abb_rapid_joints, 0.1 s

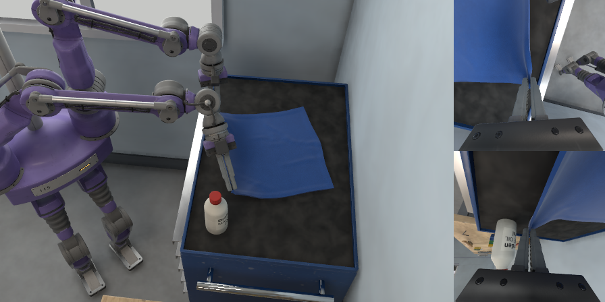R joints -54 47 95 -47 73 85, 536 317 64, 67 -19 -72, 35 93 9, 3. L joints 50 -2 106 16 84 104, 284 455 65, 18 -9 -98, -42 -91 0, 4. Torso joints 313. Camera 1086 -127 1134, -48 38 -79, 62 78 0
T_ROB_R: MoveAbsJ [-53.9,47.0,94.9,-47.4,73.5,84.5], vmax, fine, tool0;
T_ROB_R: g_MoveTo 2.9;
T_ROB_L: MoveAbsJ [50.1,-2.3,105.9,15.8,83.5,103.7], vmax, fine, tool0;
T_ROB_L: g_MoveTo 4.5;
Set_torso [313.1];

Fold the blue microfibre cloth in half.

T_ROB_R: MoveAbsJ [-53.3,40.1,94.5,-46.4,68.4,83.5], vmax, fine, tool0;
T_ROB_R: g_MoveTo 0.0;
T_ROB_L: MoveAbsJ [49.9,-6.2,99.6,15.8,83.5,103.9], vmax, fine, tool0;
T_ROB_L: g_MoveTo 5.9;
